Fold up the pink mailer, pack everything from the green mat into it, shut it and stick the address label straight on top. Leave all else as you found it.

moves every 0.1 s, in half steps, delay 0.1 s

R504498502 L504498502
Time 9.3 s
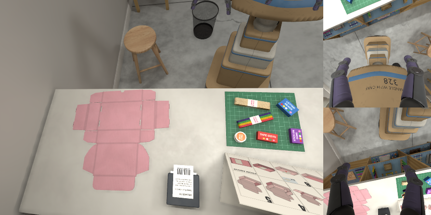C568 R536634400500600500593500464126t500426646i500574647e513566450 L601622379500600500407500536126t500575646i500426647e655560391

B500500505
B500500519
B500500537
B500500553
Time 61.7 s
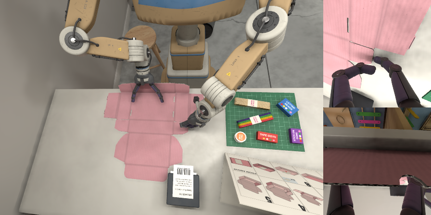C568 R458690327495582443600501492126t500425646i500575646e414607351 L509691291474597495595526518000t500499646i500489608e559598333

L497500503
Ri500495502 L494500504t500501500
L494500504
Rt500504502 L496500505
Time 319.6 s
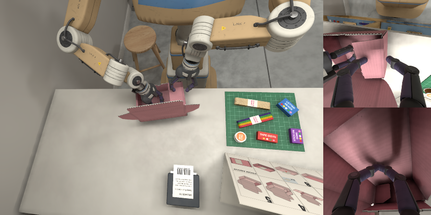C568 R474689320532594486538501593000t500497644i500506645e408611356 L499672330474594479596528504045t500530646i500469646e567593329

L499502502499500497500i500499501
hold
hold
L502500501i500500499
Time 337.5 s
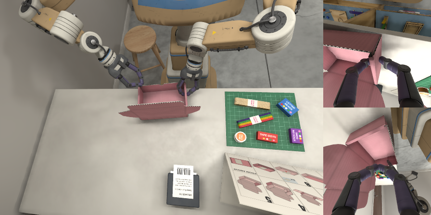C568 R458651331550583476543500590000t500496646i500507647e380596377 L506684329476589461596527502006t500511645i500489646e564596331

L539498476499506502500
R501498503 L541500476499506502500e554486491
L544498480500506500500
L544498480500506500500
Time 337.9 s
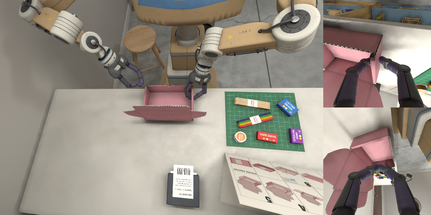C568 R458651331550583476543500590000t500496646i500507647e380596377 L513684323474589462596527498006t500511645i500489646e575594328

L541498481500506500500
L540498478500506500500
L538498477500506500500
L538496477500508500500
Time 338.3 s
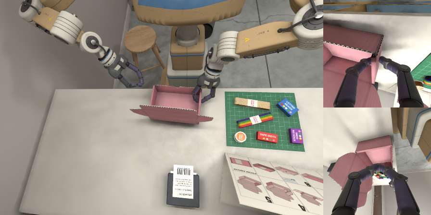C568 R458651331550583476543500590000t500496646i500507647e380596378 L522684319473589463596527494006t500511645i500488646e586592328

L536496478t500495498i500509496
L530496482499504502500t500494498i500511496
L523496488499504502500t500495498i500509496
L514496493t500496499i500507498
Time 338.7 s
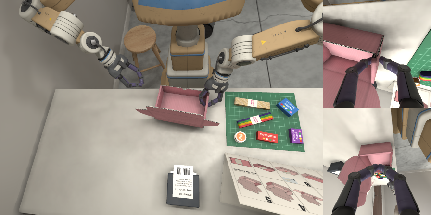C568 R458651331550583476543500590000t500496646i500507647e380596378 L528684314472589464596527490006t500511645i500489646e595591328

hold
hold
L501496503i500507497
Lt500494498i500509496
L502496501500498500500t500492496i500513494
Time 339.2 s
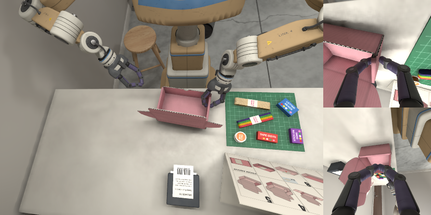C568 R458652331550583476543500590000t500496646i500507647e380596378 L530683313471589464596527489006t500511646i500489646e598590329

L502498501500496500500
L501496503500494500500t500491496i500514494
L502496505500492500500
L503496503500490500500
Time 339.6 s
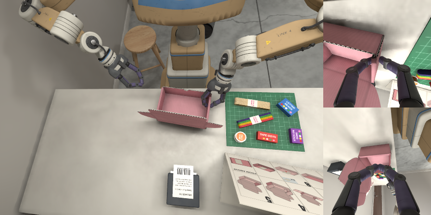C568 R458652331550583476543500590000t500496646i500507647e380596378 L530683313472589463596527492005t500511645i500489646e597590329

L503498503500488500500e486498496
L501498503500490500500
L501498503500490500500
L501496503500492500500
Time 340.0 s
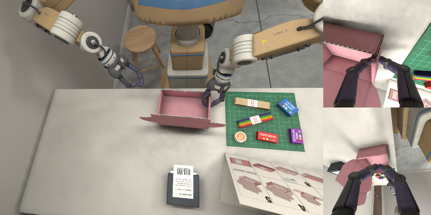C568 R458652331550583476543500590000t500496646i500507647e380596378 L530683313475589462596527499005t500511645i500489646e595590328

L502496501500494500500
hold
L502498501
hold
